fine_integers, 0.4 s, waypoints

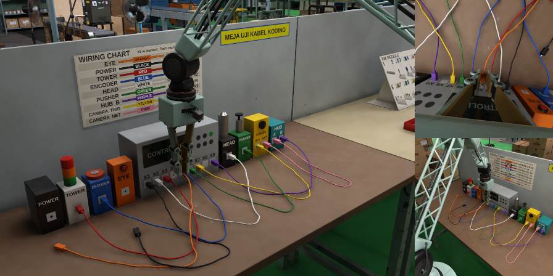R 375 -788 954, 1 -5 -100, 100 1 1, 15. Base. Camera 1041 233 1540, -56 -74 -37, -79 61 -2
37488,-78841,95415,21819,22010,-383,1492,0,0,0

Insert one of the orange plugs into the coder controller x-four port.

36977,-79751,92382,21940,21943,-504,23,7,5,-1
